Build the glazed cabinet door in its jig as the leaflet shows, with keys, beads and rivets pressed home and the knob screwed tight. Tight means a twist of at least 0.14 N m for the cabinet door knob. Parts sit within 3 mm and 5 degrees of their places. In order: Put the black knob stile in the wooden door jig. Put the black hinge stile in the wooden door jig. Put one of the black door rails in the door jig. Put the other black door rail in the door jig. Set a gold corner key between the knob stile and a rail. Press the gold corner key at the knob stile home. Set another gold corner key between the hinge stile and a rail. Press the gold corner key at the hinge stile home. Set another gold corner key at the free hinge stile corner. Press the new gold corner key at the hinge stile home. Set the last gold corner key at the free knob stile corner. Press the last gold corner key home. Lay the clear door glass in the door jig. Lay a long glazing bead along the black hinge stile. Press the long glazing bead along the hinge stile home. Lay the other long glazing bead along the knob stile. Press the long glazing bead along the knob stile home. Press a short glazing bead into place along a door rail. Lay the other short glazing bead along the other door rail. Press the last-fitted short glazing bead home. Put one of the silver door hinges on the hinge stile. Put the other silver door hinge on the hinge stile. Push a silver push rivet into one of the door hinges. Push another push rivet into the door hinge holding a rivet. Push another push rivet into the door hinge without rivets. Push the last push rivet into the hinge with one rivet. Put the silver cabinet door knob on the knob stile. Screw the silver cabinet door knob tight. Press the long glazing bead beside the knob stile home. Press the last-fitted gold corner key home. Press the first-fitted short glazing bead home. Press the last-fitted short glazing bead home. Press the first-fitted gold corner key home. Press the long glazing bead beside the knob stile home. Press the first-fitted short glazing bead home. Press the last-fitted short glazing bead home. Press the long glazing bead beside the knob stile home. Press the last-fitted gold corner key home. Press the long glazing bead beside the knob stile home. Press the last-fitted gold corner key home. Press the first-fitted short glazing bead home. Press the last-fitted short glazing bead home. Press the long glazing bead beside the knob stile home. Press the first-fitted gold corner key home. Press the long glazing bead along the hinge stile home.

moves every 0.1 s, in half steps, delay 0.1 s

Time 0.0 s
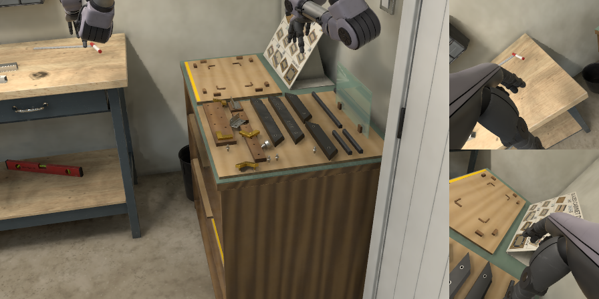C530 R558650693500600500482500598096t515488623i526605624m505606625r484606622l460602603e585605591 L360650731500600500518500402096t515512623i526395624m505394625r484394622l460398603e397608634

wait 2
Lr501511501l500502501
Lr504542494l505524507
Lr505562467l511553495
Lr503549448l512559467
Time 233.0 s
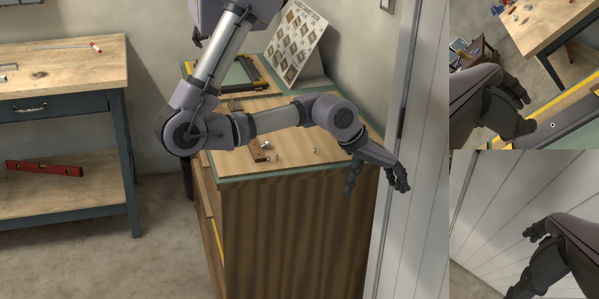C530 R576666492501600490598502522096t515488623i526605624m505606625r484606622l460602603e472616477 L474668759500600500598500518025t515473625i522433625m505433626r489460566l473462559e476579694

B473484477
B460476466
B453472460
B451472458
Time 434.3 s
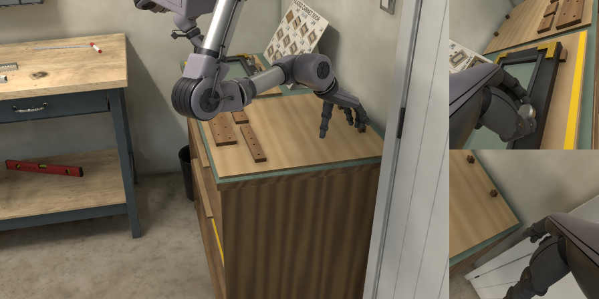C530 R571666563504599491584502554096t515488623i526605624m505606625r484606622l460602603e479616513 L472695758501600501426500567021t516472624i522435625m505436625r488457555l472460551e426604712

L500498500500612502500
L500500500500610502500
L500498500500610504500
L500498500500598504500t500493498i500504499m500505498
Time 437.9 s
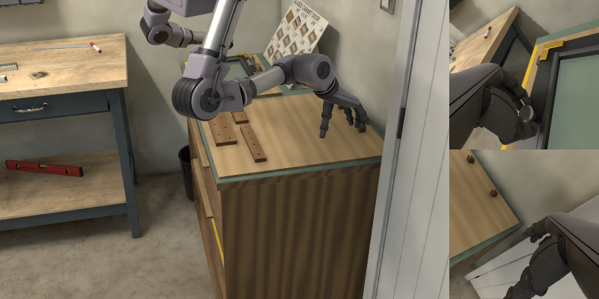C530 R571666563504600491584502554096t515488623i526605624m505606625r484606622l460602603e479616513 L472694759500600499570499429027t515477624i522436625m505435625r489460566l473462559e436627684

L502498500500618498500t501487498i500503499m500506498r500500497l500500497
L502500498500616498500t501487497i500505499m500506498r500500497
L500498500500616498500i500505499m500507498r500500497l500500498
L500498500502606498500t499489497r500500497l500500498
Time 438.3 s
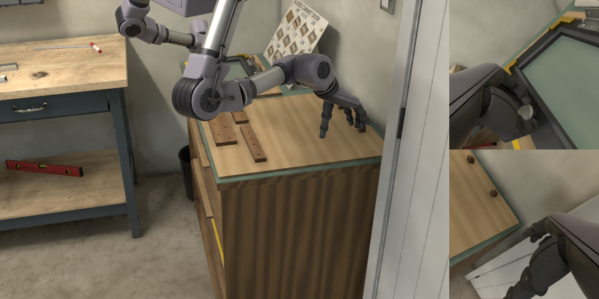C530 R571666563504600491584502554096t515488623i526605624m505606625r484606622l460602603e479616513 L472695759500600500497500400022t517473624i522436625m505437625r489459563l473462556e415619683

L500498500502568498500r500500497l500500498
Lr500499497l500500498
Lr500499497l500499498
Lt498493498i500502499m500505498r500499497l500499498
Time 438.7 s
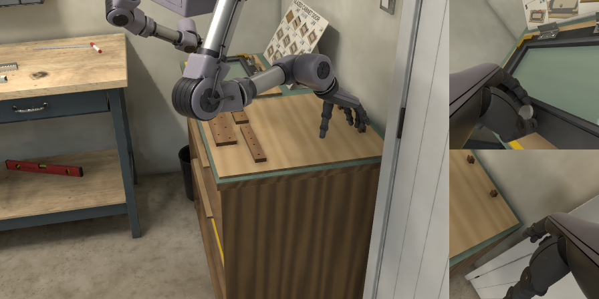C530 R571666563504600491584502554096t515488623i526605624m505606625r484606622l460602603e479616513 L472694758500600500458500409021t516473624i522437625m505437625r488459559l473462554e406611687

L498498500500508500500t498490498i500503499m500506498r500499498l500499498
L500498500500536500500t499485496i500506498m500508497r500499499
L500500500500562500500t500484496l500499499
L498498500500574500500t500484496i499508498m500510496l500499499
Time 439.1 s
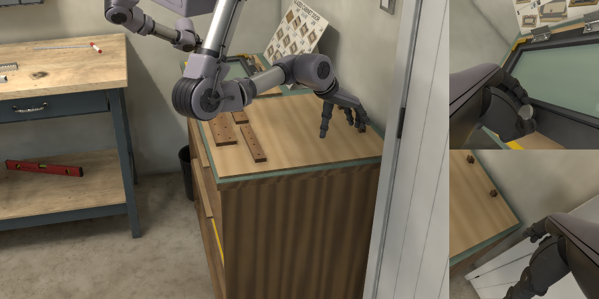C530 R571666563504600491584502554096t515488623i526605624m505606625r484606622l460602603e479616513 L472694758500600500444500417021t515473624i522437625m505437625r488458556l472461552e405609688

L498498500500570500500t501481495i499509498m500511496
L498500500500566500500t501479493i499510497m500513494
L498500500498562500500t501477492
L498500500498562502500i499510497
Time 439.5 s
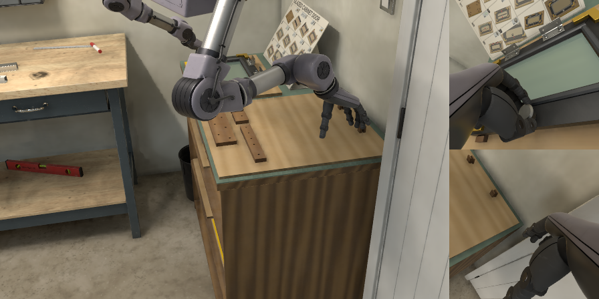C530 R571666563504600491584502554096t515488623i526605624m505606625r484606622l460602603e479616513 L472694758500600501412501452020t515472624i522437625m505438625r488457556l472460551e404601698

L498500500498562502500t501478493
L498500500500564500500
L498498500498566500500
L498500500498582500500
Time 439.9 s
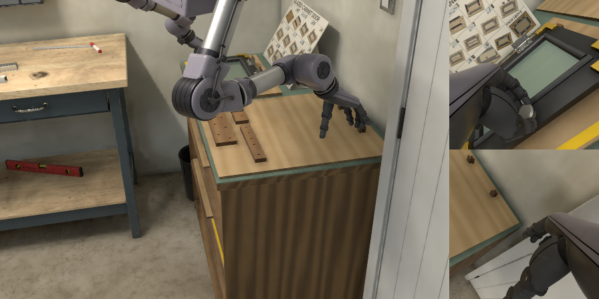C530 R571666563504600491584502554096t515488623i526605624m505606625r484606622l460602603e479616513 L472694758500600501400500494020t516472624i522437625m505438625r488457556l472460551e408596707

L500500500498600500500
L498500500500612500500
L498500498498616500500t496479493i499513496m500512495
L498498496498594500500
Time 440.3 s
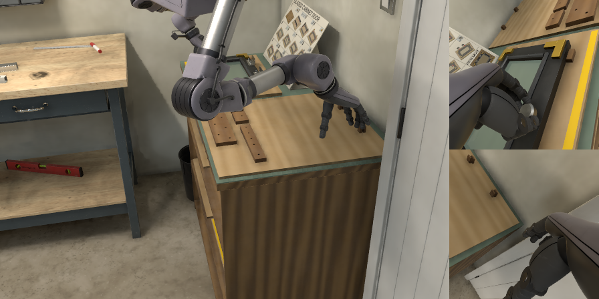C530 R571666563504599491584502554096t515488623i526605624m505606625r484606622l460602603e479616513 L472694758501600501414500551019t520471624i522435625m505439625r488457556l472460551e423603712

L500500498500462500500t493480493i499514495
L496500498500430502500
Lt499478492i499517494m500506498
Lt507478493i499515496m500510497
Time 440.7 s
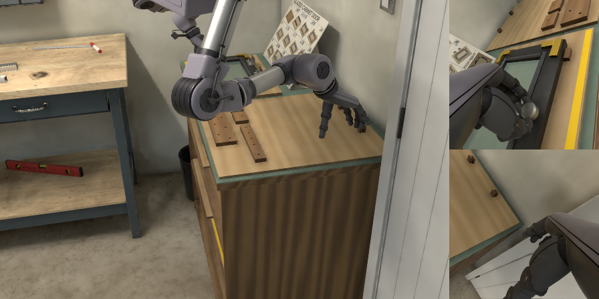C530 R571666563504600491584502554096t515488623i526605624m505606625r484606622l460602603e479616513 L472694759501600502416500555016t510469623i522435625m505442624r488457556l472460551e425604712

L496500496
L496500496500518500500t508474491i499516495m500511495
L496500496500554502500t507473490i499517494m500512494
L495500494498566502500t506472489i498519493m500513493
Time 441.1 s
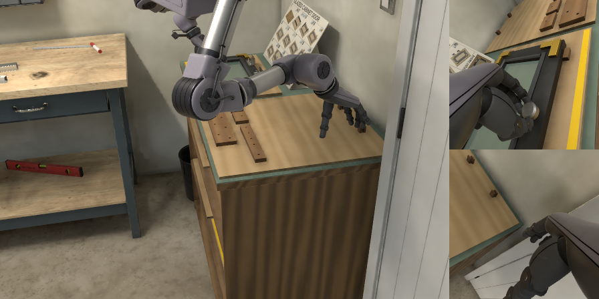C530 R571666563504600491584502554096t515488623i526605624m505606625r484606622l460602603e479616513 L472694759502600502421500561016t512469624i522435626m505443624r488457556l472460551e426604712

L493500495498542502500i498520493m500512494
L491502493498514502500m500508496
Lt505473489i498522492m500502500
hold
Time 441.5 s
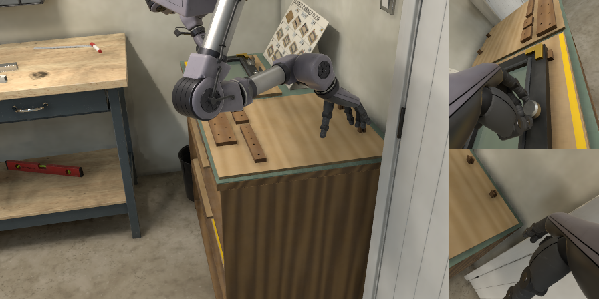C530 R571666563504600491584501554096t515488623i526605624m505606625r484606622l460602603e479616513 L473694759503600502439500579010t512467623i522434626m505451621r488457556l472460551e436607714

L489502493498510504500
L489502493498528504500
L489502493498534504500
L487502493498522504500t508477491i498523492m500506497
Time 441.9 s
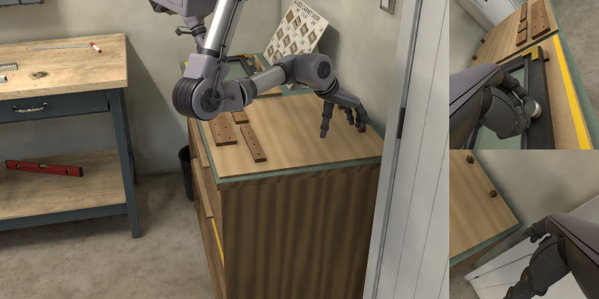C530 R572666563504600491584501554096t515488623i526605624m505606625r484606622l460602603e479616513 L474694759502600502448500586006t510463622i522434626m505451621r488457556l472460551e439608714

hold
L485502494
hold
L485502494498510502500
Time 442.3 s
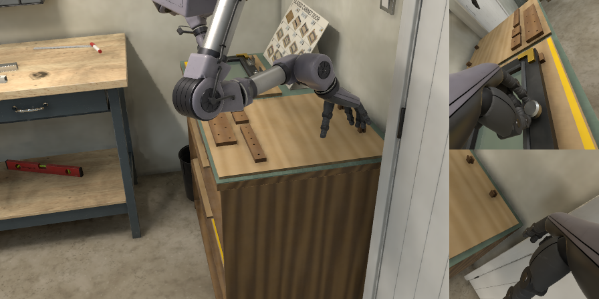C530 R572666563504600491584501554096t515488623i526605624m505606625r484606622l460602603e479616513 L474694759502600502453500588005t510464623i522435626m505453620r488457556l472460551e442608714

L483502494500524504500
L485502496500528504500
L483504496498520504500
Lt508475490i498521493m500505498
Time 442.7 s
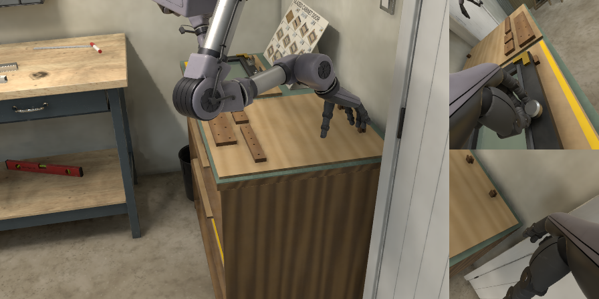C530 R572666563504599491584501554096t515488623i526605624m505606625r484606622l460602603e479616513 L474694759503600502465499594003t510463622i522436626m505453621r488457556l472460551e445609715

hold
hold
L494500499500500500500
hold
Lt507476489i498523492m500507496
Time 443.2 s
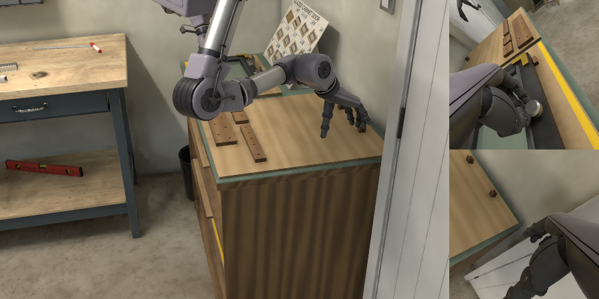C530 R572666563504600491584501554096t515488623i526605624m505606625r484606622l460602603e479616513 L474694759503600501466500594003t510462623i522436626m505452622r488457556l472460551e447609715

hold
L496500500500500500500
hold
Lt506478490m500509496
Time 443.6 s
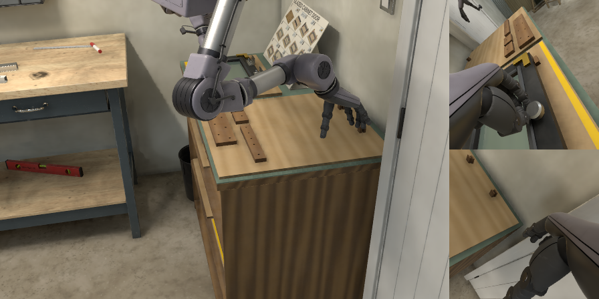C530 R571666563504599491584502554096t515488623i526605624m505606625r484606622l460602603e479616513 L475694758504600501466501594000t512459622i521441626m505451622r488457556l472460551e447609715

hold
hold
Lt506481492i499515494m500508496
Lt504495498i500505498m500497500r500501503l500501503
Lt503512502i501492500m500484502r500502508l501502506
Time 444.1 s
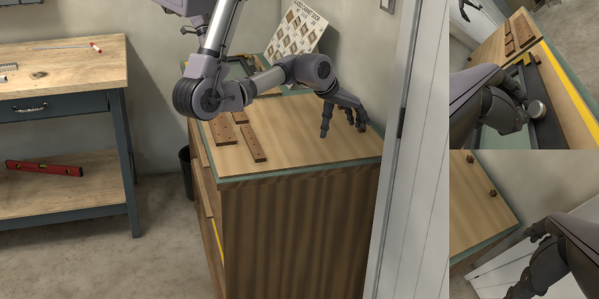C530 R571666563504600491584502554096t515488623i526605624m505606625r484606622l460602603e479616513 L476694758505600501466501594000t512458622i521442625m505450623r488458556l472460551e447609715

Lt503520503i501487500m500484502r500501507l500501506
Lt504522503i501487500m500484502r500501506l500501505
Lt503516501i501491500
Lt501505500i500498500
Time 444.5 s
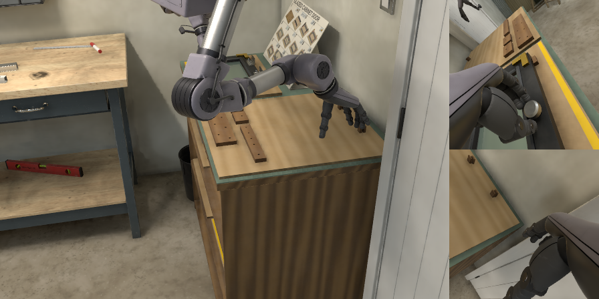C530 R571666563504600491584502554096t515488623i526605624m505606625r484606622l460602603e479616513 L474694759504600501466500594033t515478625i523428626m505431625r489460565l473462558e447609715

Lt500499500
L496500496500500502500t499497500i500502500
L483502494500500504500
L479502492501502506500
